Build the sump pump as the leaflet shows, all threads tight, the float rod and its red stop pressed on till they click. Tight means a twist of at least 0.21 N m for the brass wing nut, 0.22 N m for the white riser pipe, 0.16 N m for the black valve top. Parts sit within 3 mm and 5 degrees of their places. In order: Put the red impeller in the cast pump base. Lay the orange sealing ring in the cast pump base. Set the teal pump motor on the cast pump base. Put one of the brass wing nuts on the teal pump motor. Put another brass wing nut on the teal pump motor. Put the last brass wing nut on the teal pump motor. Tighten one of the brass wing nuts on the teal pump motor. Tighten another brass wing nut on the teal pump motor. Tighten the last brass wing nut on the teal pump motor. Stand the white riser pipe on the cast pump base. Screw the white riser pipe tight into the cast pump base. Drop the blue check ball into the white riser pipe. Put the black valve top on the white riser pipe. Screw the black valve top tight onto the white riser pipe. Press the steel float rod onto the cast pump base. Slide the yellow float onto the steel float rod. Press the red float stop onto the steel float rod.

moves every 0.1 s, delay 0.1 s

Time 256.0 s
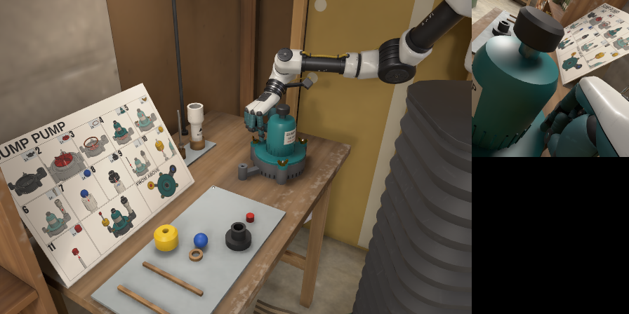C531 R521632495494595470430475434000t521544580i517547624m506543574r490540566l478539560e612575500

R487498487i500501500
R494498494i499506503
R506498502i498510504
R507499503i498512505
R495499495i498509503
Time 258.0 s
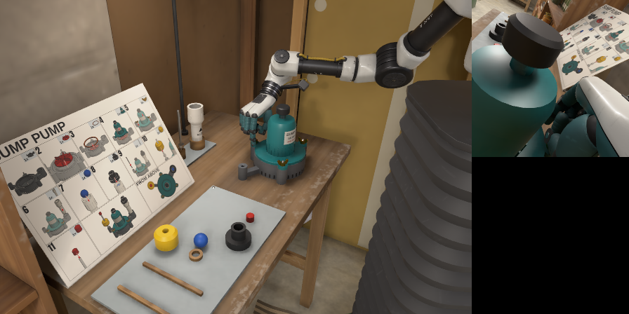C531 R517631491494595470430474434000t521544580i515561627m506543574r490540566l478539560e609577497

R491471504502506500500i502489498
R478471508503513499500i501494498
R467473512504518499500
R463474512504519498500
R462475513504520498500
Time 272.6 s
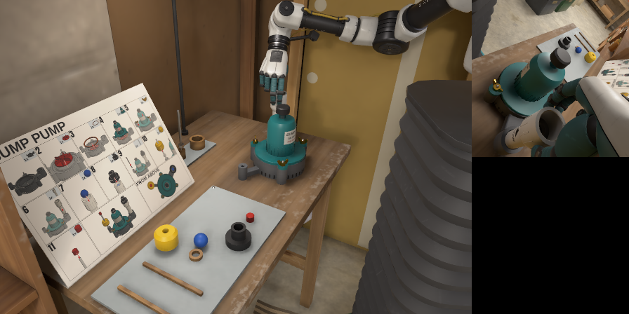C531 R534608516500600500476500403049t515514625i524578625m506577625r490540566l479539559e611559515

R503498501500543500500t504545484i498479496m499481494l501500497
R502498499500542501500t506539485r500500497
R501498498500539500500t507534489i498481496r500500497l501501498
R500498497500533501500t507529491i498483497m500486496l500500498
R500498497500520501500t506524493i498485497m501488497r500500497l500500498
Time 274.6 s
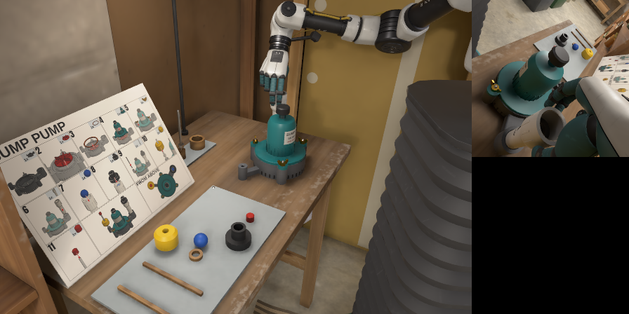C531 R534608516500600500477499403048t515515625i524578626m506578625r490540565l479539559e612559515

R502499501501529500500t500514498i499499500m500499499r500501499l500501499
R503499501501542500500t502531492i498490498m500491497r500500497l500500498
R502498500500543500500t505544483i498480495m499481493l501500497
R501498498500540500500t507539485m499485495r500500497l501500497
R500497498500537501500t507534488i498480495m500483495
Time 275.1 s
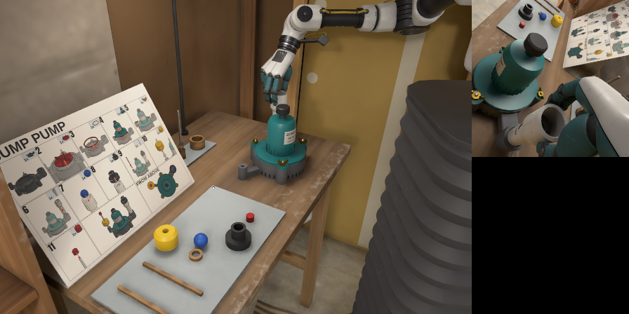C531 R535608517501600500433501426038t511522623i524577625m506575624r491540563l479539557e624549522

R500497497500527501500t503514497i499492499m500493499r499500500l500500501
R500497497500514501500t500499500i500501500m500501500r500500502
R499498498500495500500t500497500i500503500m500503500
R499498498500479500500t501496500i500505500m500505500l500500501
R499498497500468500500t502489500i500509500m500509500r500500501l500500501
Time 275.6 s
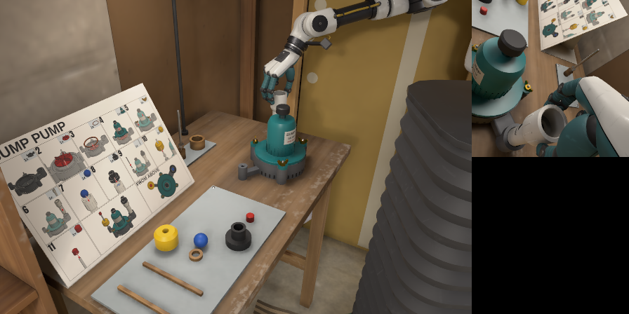C531 R535608517501600500418501443044t511519624i524579625m506577624r491540563l479539557e630536527

R499498498500463500500t503489500i500505500m500506500r500500502l500500502
R499499498500458500500t503493500m500503501
R499499498500456500500t502506500i500496500m500497501
R499498497500466500500t501513500i500488500m500488500
R500498498500483499500t501505500i500498500m500499500
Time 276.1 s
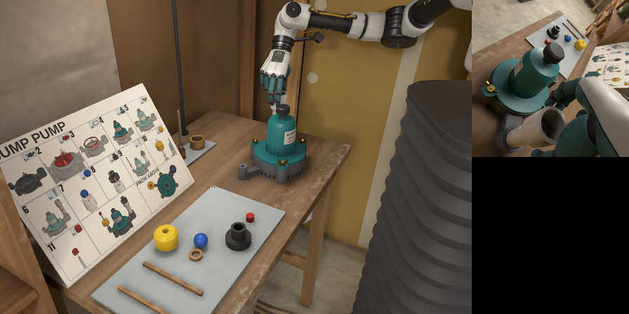C531 R534608516499600500470499405055t515513624i524582625m506582625r491540565l479539559e616557517

R502499500501508499500t501516498i499493500m500494499r499500499l500500499
R502499501501530499500t502533492i498487498m500488497r499500497l500500497
R503499501501542500500t504546483i498479495m500480493r500500497l501500497
R502498499500542500500t506538486i498481495m500486495r500500497
R501498498500539501500t507538486i498477494m499482494r500500497l501501498
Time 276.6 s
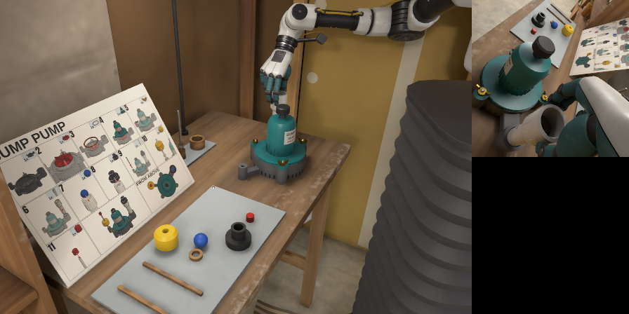C531 R535608517500600501442501418039t512522624i524576625m506574624r490540563l479539556e621553520

R500498498500537501500t506529491i498483496m499486496l500500498
R500498497500526501500t502511498i499494499m500495499r500500501l500499500
R500498497499513500500t500499500i500501500m501501500l500500501
R499498499500494500500t500498500i500503500m501503500
R499498499500477500500t501496500i500505500m500505500l500500501
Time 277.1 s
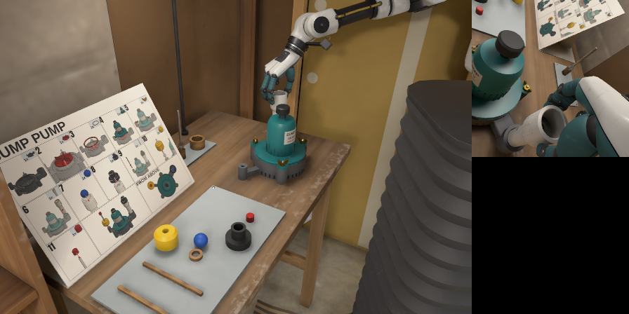C531 R535608517500600500414500449043t510519624i524577625m506576625r490540562l479539556e630535528

R499498498500467500500t503489500i500509500m500510500r500500502l500500502
R499499497500462500500t503490500i500506500m500508500
R499499497500458500500t503494500i500502500m500503500r500500502l500500502
R499499497500457500500t502507500i500495500m500495500r500500502l500500502
R499498498500468500500t501510500i500488500m500488500
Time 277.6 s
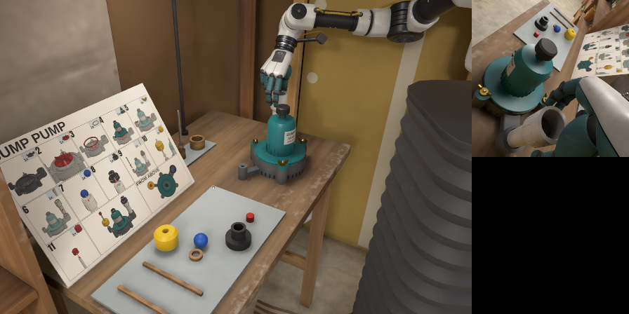C531 R534608516499600500458500409061t514509624i524585625m506585625r490540564l478539558e620553520

Rt500502500i500492500m500492500
R502499500501510499500t500510499i499497500m500498500r500501500l501500500
R503499501501532499500t502526495i499493499m500494498r500501498l501500498
R503498501501542500500t504541487i498484496m499486495r500500497
R502498499500542500500t506542484i498480495m499484494r500500497l501500497
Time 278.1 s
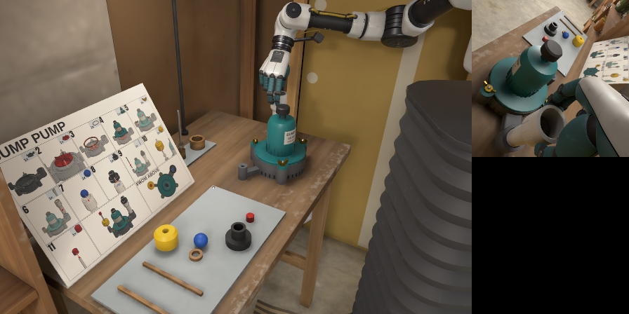C531 R534608517500600500453501412041t513520624i523577625m506575624r490541564l479539558e617556518

R501498498500539500500t507541485i498475494m500480494r500500497
R501498498500536501500t505529491i499482496m500486496
R500498497500525501500t502510498i499494499m500495499r500500501l500500501
Rt501499500i499502500m500502500
R500498498500492500500t501497500i499504500m500504500
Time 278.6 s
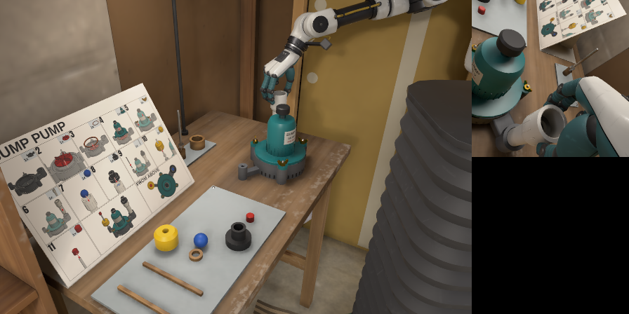C531 R535608517500600500414500449041t511520624i524576625m505574624r490540562l479539556e630535527

R500498498500476500500t502496500i500506500m500505500
R499498497500466500500t503490500i500508500m500509500r500500502l500500501
R498499497500461500500i500504500m501506500l500500502
R499499498500457500500r500500502
R499499498500457500500t501507501i500494500m501494501r500500502
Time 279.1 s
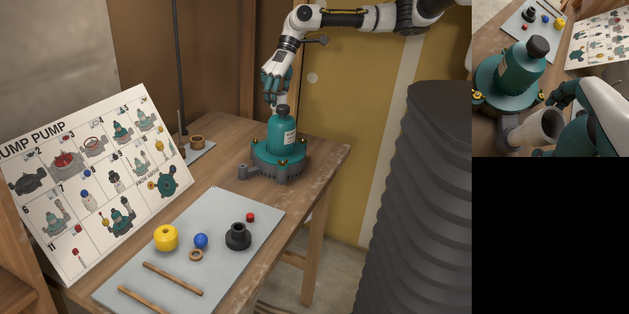C531 R534608516500600500446500416060t514510624i524585625m506584624r490540565l479539558e624549522

R500498498500469499500t501507501i500488500m500489501l500500501
R500498498501488499500t501506500i500489500m500490500
R502499500501513499500t500499500i500495500m500495500
R502499501501533500500t500504500
R503498502500543500500t502522496i499492498m499492497r500500498l500500498
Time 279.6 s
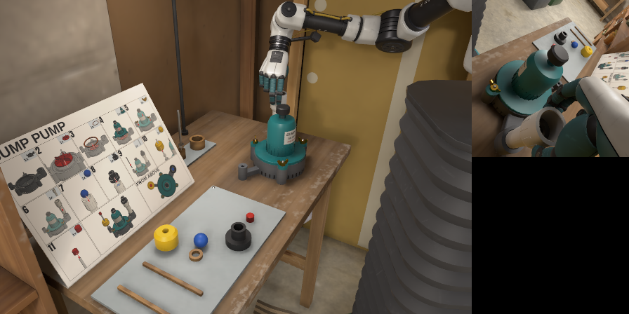C531 R534608516500600500466500406044t515514625i524574625m507573625r491540566l479539560e613559516

R502498501500542500500t504537489i498483496m499484494r500500497
R501498500500539500500t504537488i498480495m499481493l501500497
R500498499500535501500t503524494i499486497m500487496l501500499
R500498498500523501500t501506499i499496499m500496499r500500501l500500501
R500498498500509501500t500498500i500501500m500502500
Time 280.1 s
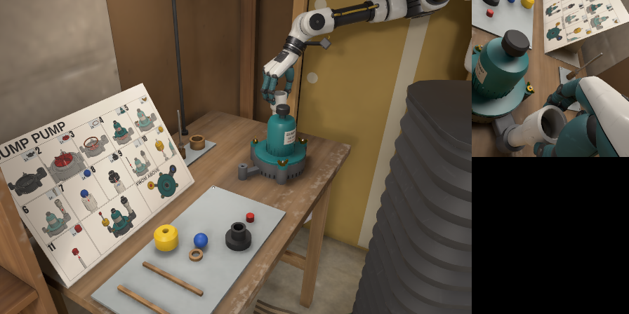C531 R535608517500600500416500446040t514519624i524575625m506574625r491540563l479539557e630539526

R500498499500490500500t500496500i500504500m500504500
R500498499501475500500t500495500i500506500m500506500r500500501
R499498498500465500500t501492500i500509500m500509500l500500501
R499498497500460500500i500506500m500506500
R499498497500458500500
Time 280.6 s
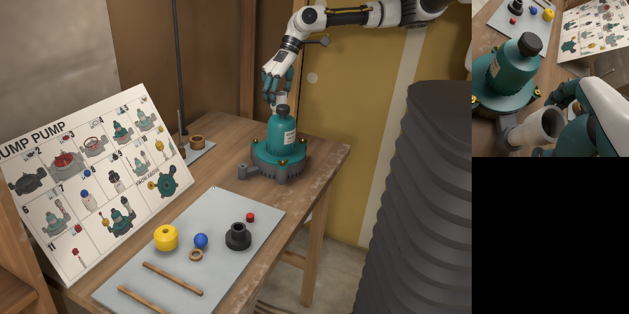C531 R535608517500600500436500423057t514511624i524584625m506583625r491540565l478539559e627545524

R499499497500457500500t500503500i500499500m500499500r499500501
R499499498500466499500t500511500i500488500m500488500
R500499498500481499500t500507500i500491500m500491500
R501498499501493499500t501513499i499494500m500495499r500500499l501500499
Rt502528493i498491498m500491497r500500497l501500497
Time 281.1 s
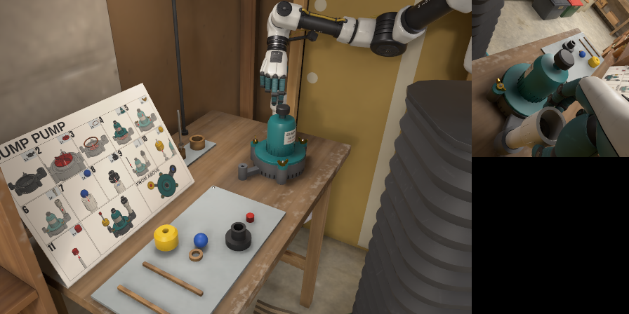C531 R534608516499600499484499401045t515516624i524576625m506575625r490540566l478539559e609560514

Rt504543485i498482496m500484494
Rt504543483i498481495m500484494r500500497l501500497
Ri498477494m500481494r500500497
R501498497500503500500t504535489i499481496m500485496l500500498
R501498498500518500500t503530491i499485497m500488497r500500497l500500498
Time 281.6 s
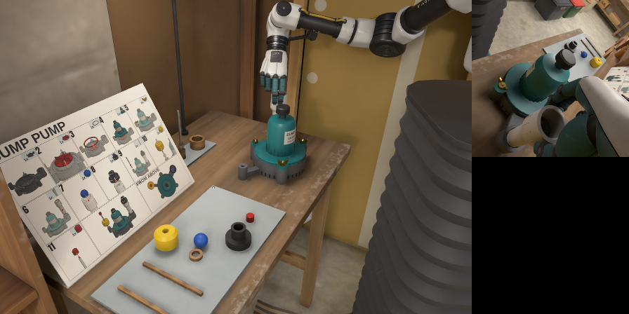C531 R534608516500600500485500401039t515520624i523575625m506573624r490540561l479539555e609561513

R501499499500533500500t502524494i499489498m499492498l500501498
R501499499500542500500t503518496i499493499m499495499r500501497l500501498
R502499500500543500500t503513497i499495499m500497499l500501498
R501499500500541500500t503510499i499496500m500498500r500501498
R501499499500538501500t503508499i499495499r500501499
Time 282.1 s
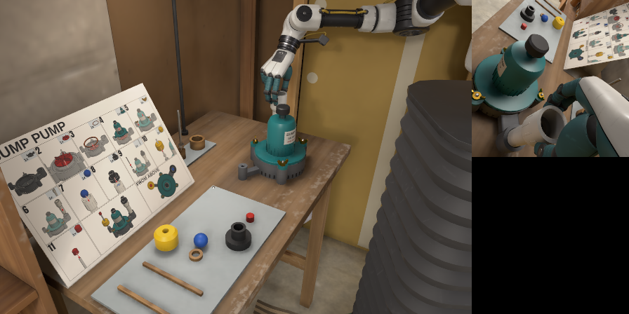C531 R535608517500600500434501425041t514520624i524576625m506575625r490540558l478541552e624550522

R500499498500528501500t501503500i500497500m500498500
R500499498500515501500t499500500i500499500m500499500r500500501l500500501
R500499499500497500500t500498500i500502500m500502500r500499501
R500499499501480500500t501496500i500505500m500504500
R499499498500469500500t501489500i500510500m500510500r500500502l501499502
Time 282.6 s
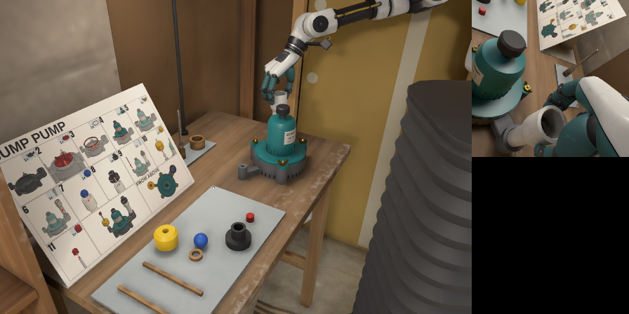C531 R535608517500600500417500444045t513518624i524578626m506576625r490540558l478541552e630535527

R499499497500463500500t501491500m500510500r500500504l501498503
R499498497500457500500t501495500i500502500m500504500r500499504l501498503
R499498497500453499500r500500502l501499503
R499498497500449499500r500500502l500500502
R499498497501454499500t500511500i500492500m500491500r500501504l500501503
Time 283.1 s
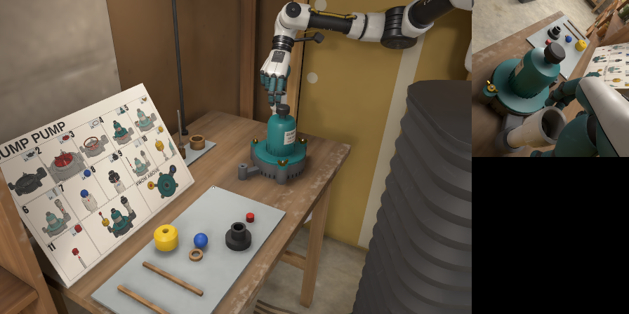C531 R534608516499600500472499404061t515508624i524585626m506585625r490540562l479538557e616557517

R500498498501470499500t500512500i500489500m500488500
R501499500501495499500t500506500i500493500m500493500l500500502
R503499501501524499500t501507499i499498499m500498499r499500500l501500500
R503499501501543500500t502523495i499492498m500493497r500500497l500500498
R503498501500550500500t504537488i498484496m500486495
